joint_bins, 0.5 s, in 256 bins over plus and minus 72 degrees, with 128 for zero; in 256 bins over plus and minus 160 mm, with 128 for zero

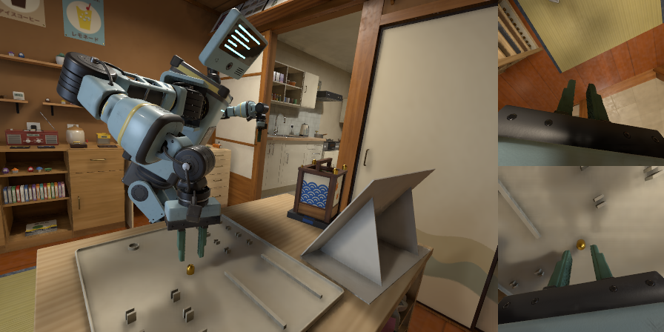R joints 107 122 -111 111 84 -62 -126, 172 -624 57, 0 1 -100, -90 -43 0, 32. L joints 108 86 -72 121 94 -98 35, 380 434 239, 0 0 -100, -1 100 0, 20. Torso joints 407. Base. Camera 265 -1092 360, 4 98 -19, 100 -2 9

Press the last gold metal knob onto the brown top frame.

128 123 119 124 126 137 129 74 128 128 128 128 128 128 128 46 128 128 128 128
